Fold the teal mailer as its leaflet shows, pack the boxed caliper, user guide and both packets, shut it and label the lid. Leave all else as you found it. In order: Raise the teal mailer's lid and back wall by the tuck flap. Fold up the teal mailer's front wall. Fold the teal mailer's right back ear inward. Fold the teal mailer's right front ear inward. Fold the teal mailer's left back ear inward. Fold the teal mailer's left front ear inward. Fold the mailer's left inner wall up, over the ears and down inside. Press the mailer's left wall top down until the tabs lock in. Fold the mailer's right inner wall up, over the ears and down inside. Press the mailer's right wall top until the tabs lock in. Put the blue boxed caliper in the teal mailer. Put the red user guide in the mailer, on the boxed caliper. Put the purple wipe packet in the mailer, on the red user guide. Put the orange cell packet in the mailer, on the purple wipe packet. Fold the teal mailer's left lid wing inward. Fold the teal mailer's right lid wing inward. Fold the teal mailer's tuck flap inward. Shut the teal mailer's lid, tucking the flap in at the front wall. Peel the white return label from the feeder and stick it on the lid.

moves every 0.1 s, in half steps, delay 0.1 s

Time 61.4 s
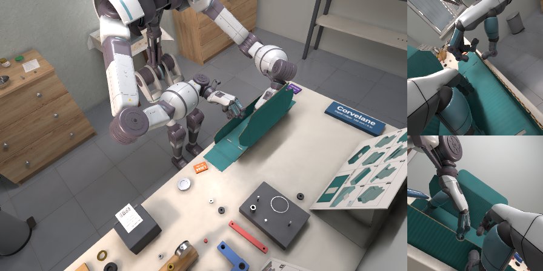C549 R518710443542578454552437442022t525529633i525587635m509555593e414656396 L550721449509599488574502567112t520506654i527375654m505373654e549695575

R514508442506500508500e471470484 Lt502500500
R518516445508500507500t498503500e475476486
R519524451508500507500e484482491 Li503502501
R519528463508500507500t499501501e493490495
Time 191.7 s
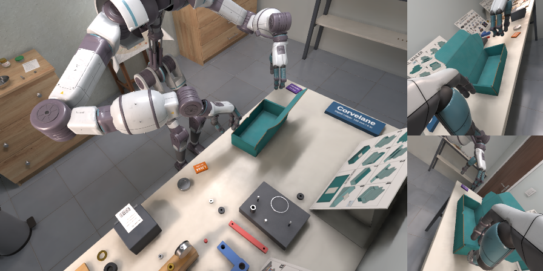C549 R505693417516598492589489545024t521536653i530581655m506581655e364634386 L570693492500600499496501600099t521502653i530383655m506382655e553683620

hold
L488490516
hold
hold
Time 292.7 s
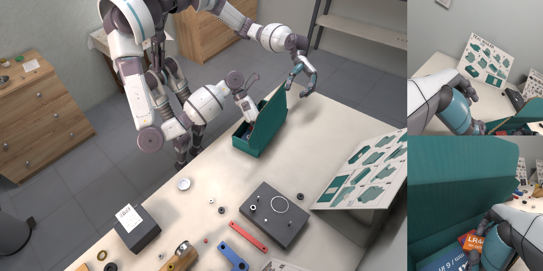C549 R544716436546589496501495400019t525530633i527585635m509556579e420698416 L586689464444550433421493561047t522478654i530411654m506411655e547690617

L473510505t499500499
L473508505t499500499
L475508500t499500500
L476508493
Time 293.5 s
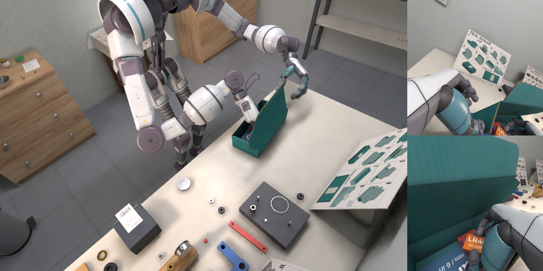C549 R544716436546589496501495400019t525530633i527585635m509556579e420698416 L576691464444549433421493561044t521475653i530411654m506411655e543692620

hold
hold
L491500484499498498500t501500500
L483500473496498493500
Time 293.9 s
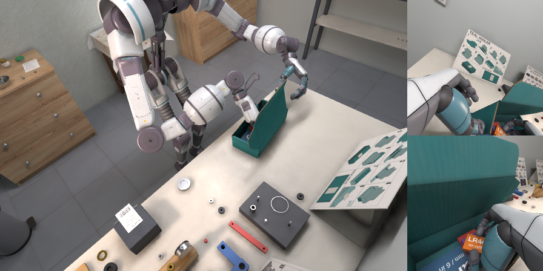C549 R544716436546589496501495400019t525530633i527585635m509556579e420698416 L575691463445550433421494561044t521475654i530411654m506411655e543692619

L481500474489500483500
L484498479483500477500
L483500477481500478500
L483500473484498483500t500498499i500501500m500501499
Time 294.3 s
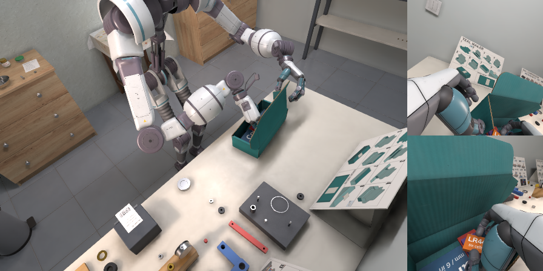C549 R544716436546589496501495400019t525530633i527585635m509556579e420698416 L571690458451550429421509561043t521474654i530411654m506411655e539696617

L486500469493498490500
L486500469t500497500m500502500
L489500474t500496500i500504500m500504500
L490500481498500501500t501501500m500504500
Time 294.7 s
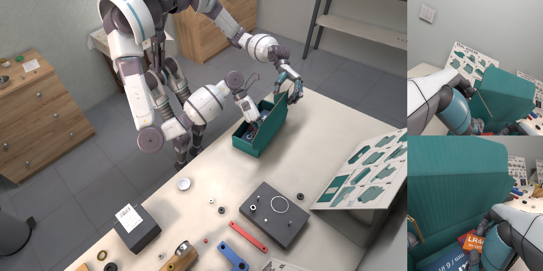C549 R544716436546589496501495400019t525530633i527585635m509556579e420698416 L568690452454550426422517560039t521471653i530412654m506412654e536701613

L493500483t501503500i500504500m500505500
L498500483i500499500m500505500
L500502484m500505500
L503502485t501500500i500499500m500499500
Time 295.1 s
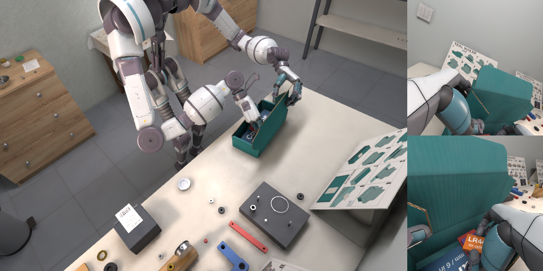C549 R544716436546589496501495400019t525530633i527585635m509556579e420698416 L567690449454549426422517560037t521473653i530414654m506419654e535703609

L503502485t501495500i500504500m500500499
L503502485t501494499
Li500504500m500502500
Lt500496499i500503499m500502500
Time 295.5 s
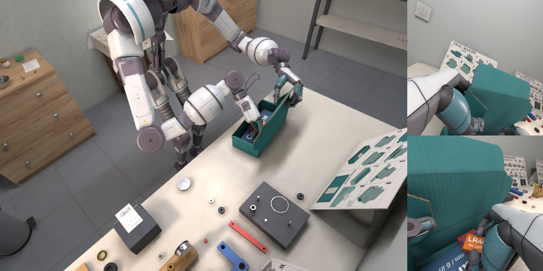C549 R544716436546589496501495400019t525530633i527585635m509556579e420698416 L567690446454549426422517560031t522469652i530417654m506419654e535704606

Lt500497500
hold
L501504506t500499500i500500501
L502504512t500501500i500499501m500499500
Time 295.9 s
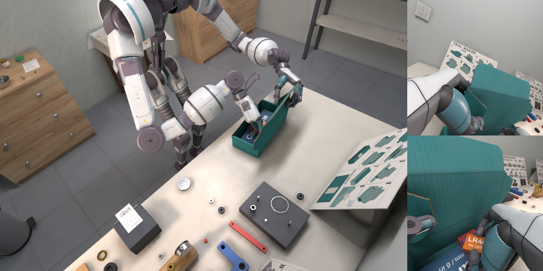C549 R544716436546589496501495400019t525530633i527585635m509556579e420698416 L567690446454549426422517560028t522468652i530418654m506421654e535704605

L508502514t500502500i500499500m500498500
L512500514t500502500
L515502515i500499500m500499500
L514502517t500503500i500497500m500497500
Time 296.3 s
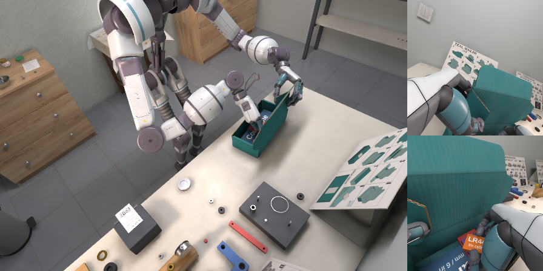C549 R544716436546589496501495400019t525530633i527585635m509556579e420698416 L568690450454549426422517560034t521471653i530416655m506418654e535703609

L512502523i500497500
L517504532
L533504544
L548502556
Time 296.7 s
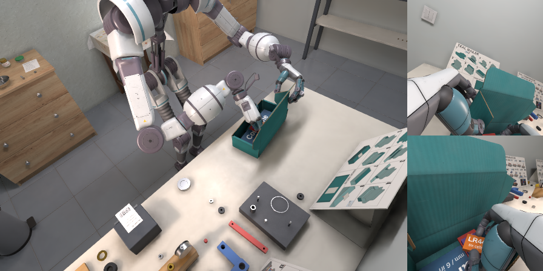C549 R544716436546589496501495400019t525530633i527585635m509556579e420698416 L571690456454549426422517560040t521474653i530412655m506415654e536699614

L558500571i500501500
L559500575i500499500m500496500
L537500548i500498500
L513502516t500499500
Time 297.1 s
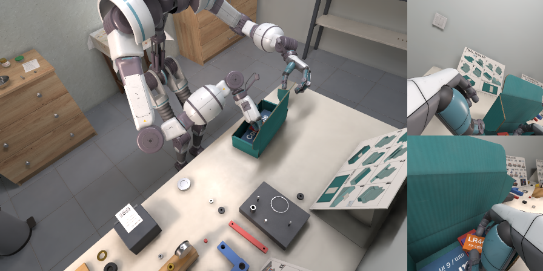C549 R544716436546589496501495400019t525530633i527585635m509556579e420698416 L583689471454549426421517559041t521474653i530412655m506413654e541688628

hold
hold
Lt500500501
hold
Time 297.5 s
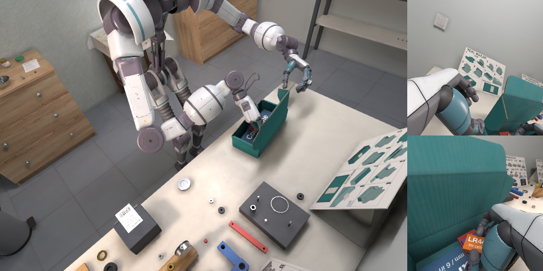C549 R544716436546589496501495400019t525530633i527585635m509556579e420698416 L583689471454549426422517560042t521473653i530411655m506411654e541687630

L504504498
hold
L504504498
hold
hold
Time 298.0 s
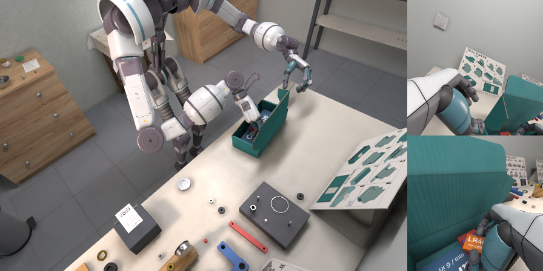C549 R544716436546589496501495400019t525530633i527585635m509556579e420698416 L583690471454549426422517560042t521473654i530411655m506411654e541687630

hold
L487504468506500506500e506516469
L475506441511500512500e512530441
L469504433510500510500e508534434
L466504441508500507500
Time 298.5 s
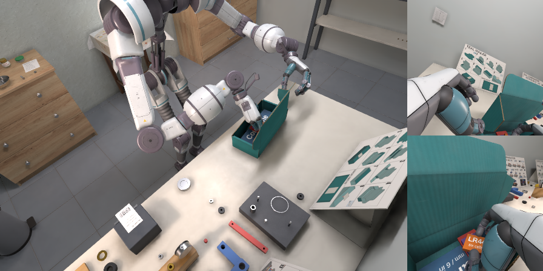C549 R544716436545589496501495400019t525530633i527585635m509556579e420698416 L580690465452549428421511560042t521473654i530411655m506411654e542690624

L467504452
L471504459t500499500i500501500
L478502464
L483504468t500497500i500502500m500501501
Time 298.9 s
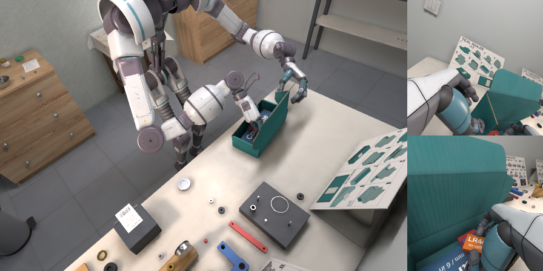C549 R544716436545589496501495400019t525530633i527585635m509556579e420698416 L573691455450550429421507561042t521473654i530411655m506411654e542696614

L485502476t500494500i500505500m500504501
L488500482t501499500i500505500m500505500
L494500485i500505500m500506500
L499502485i500505500m500506500
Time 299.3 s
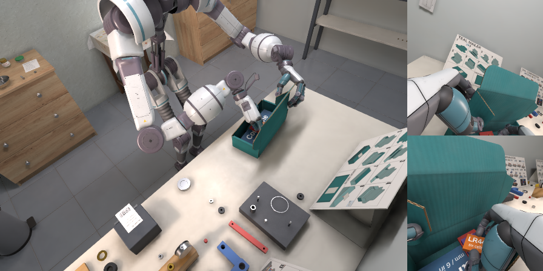C549 R544716436545589496501495400019t525530633i527585635m509556579e420698416 L569691450450550429421507561034t520469653i530416655m506415655e540699609

L500502484t501501500i500505500m500506500
L500502484i500505500m500506500
L500502484i500505500m500506500
L500502484i500506500m500506500
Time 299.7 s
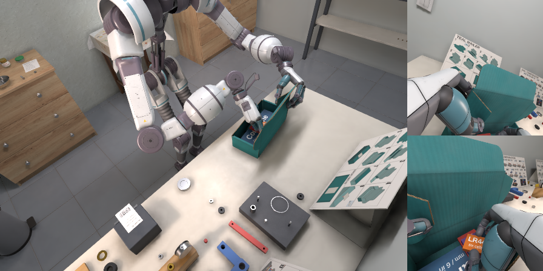C549 R544716436545589496501495400019t525530633i527585635m509556579e420698416 L569691447450550429421507561029t521471653i530422655m506422655e541700605

Li500506500m500506500
L503502494i500506500m500506500
Li500501500m500506500
Lt501491499i500503499m500501499
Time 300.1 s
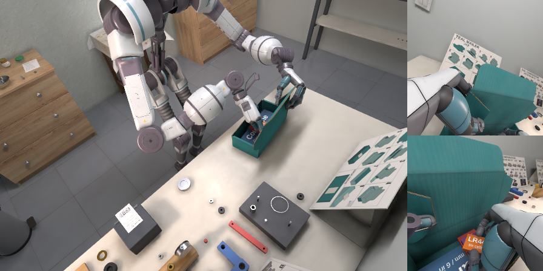C549 R544716436546589496501495400019t525530633i527585635m509556579e420698416 L569691445450550429421507561023t521472654i530428655m506429655e541701603

Lt502482496i500508496m500503497
Lt502475494i499514495m500505496
Lt502480494i499514494m501507496
Lt501486496i499513495m501508497
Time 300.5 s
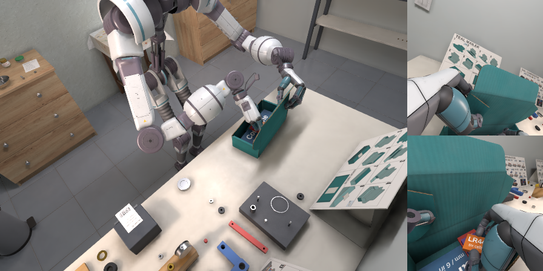C549 R544716436546589496501495400019t525530633i527585635m509556579e420698416 L569691444450550429421507561005t522459651i530434653m506433653e541701603

Li500513495
Lt501486496m500508497
R501516502t500514495i502484494 L503498505t500492498i500506498m500503499
R500512500t501520493i503479491 L503492514498502501500t500499500i499499500m500499500
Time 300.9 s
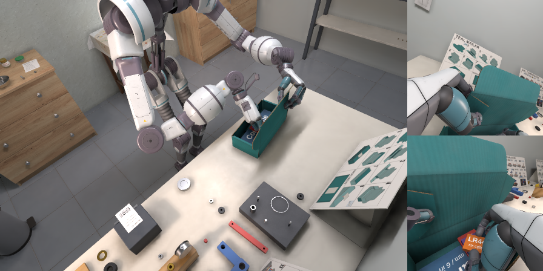C549 R544716436546589496501495400019t525530633i527585635m509556579e420698416 L569691444450550429421507561004t522459652i530435653m506435653e541701603

R500506500i503478491 L506490520t500500499
R499502498t501520492 L510492519i500499499m500499499
R499500498t500511497i500489496 L512500518t500501499i500499499m500499499
Rt500500499i500500499 L513500520m500499499
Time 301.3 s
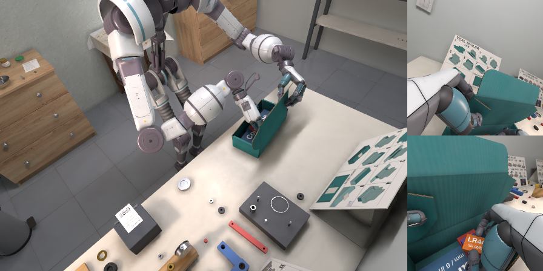C549 R544716436545589496501496400019t526530634i527584636m509556579e420699416 L570689448450550429421507561008t521461651i529433653m506432654e541699607

Ri500501499 L513500525t500504500i500495500m500495499
Rt500499499i500502499 L512500530t500510501i500485501m500487500
R498488501t500498500 L520504541t501516502i500478501m500481501
R492464502t500498500i500502500e506488490 L533506553t500514502i500483501m500484502
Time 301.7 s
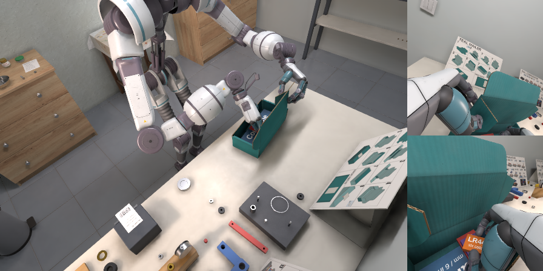C549 R544716436545589496501496400020t526529633i527585635m509556579e420698416 L573689453450550429421507561021t521466652i529425653m506425653e542697612

R482446496502498499500t500495500i500506500m500499504e496482480 L547504566t500506501i500493501m500492501
R470442487503492496500t499497500i499505500m500500507e472478469 L557502576t500499500i501500500m500498500
R452448474503488494500t499498500m500500507e435472460 L547502563t500497500
R434448461505484488500i498501500m500500507e398458450 L525498530t500497500i500501500
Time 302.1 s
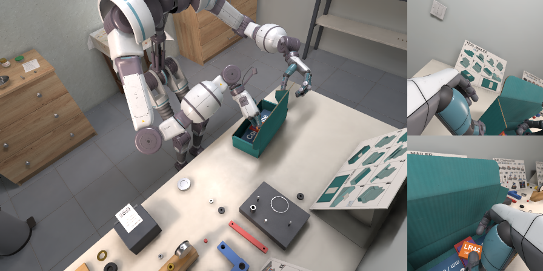C549 R541706435546589498503496400027t525525633i526590635m509555583e418695412 L582689466450550429421507561048t522478653i530410655m506410654e544688625

R424454452507478487500m500499506e366444445 Lt500497500
R427468448508474485500m500499505e348430450 Lt500497500
R433478447508472482500e336426465
R438486447508470482500e331432489
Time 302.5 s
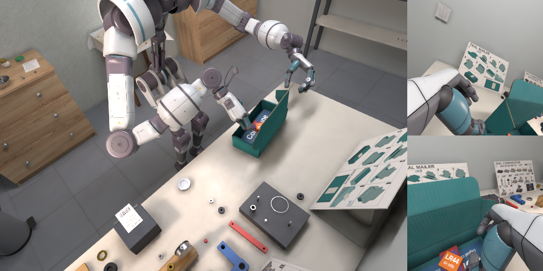C549 R526696426554584509518499402027t524525633i525591635m509554591e392684401 L585689470449550429421507561044t522474653i530410655m506410654e545685628

R440490444510468481500e336430507
R445492439509468479500e351406501
R450496436509470479500m500500501e373376487
R453498434509470479500
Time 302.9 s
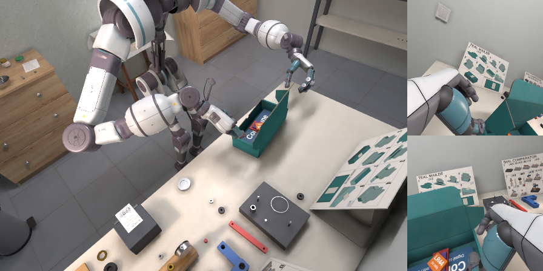C549 R514693415560576527540501408027t524525633i525591635m509554592e359668399 L585689470449549429421507561043t522473653i530411655m506410654e545685628

R462496430509470479500
R476500429508470482500
R488496431509474484500
R497496443507484487500
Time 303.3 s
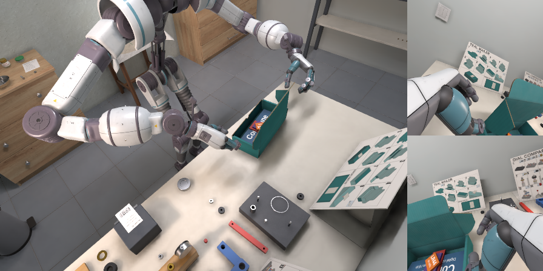C549 R506692402561565545559500420027t524525633i525591635m509554593e344641395 L585689470449550429421507561043t522473653i530411655m506410654e545685628

R501500459504492491500
R500504470502492495500e507488492
R499502473503492496500e507488492
R500500475503492496500e509488491
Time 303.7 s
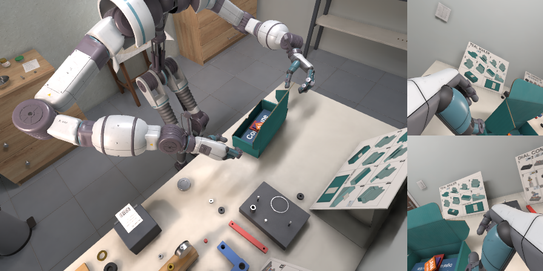C549 R506691393560560553567498426027t524525633i525591635m509554593e345633392 L585689470449550429421507561043t522473653i530411655m506410654e545685628

R501500472502494495500 L500500500
R501504472502494495500
R504500469503492494500
R504500461503488494500
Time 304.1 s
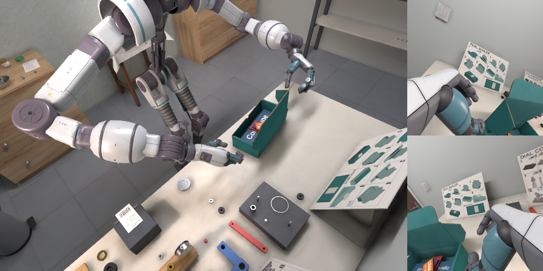C549 R506691387560557557571497429027t524525633i525591635m509554593e346632390 L585689470449550429421507561043t522473653i530411655m506410654e545685628

R504498457504484491500
R505496454505484488500
R504498461504488491500e518566517
R502500478
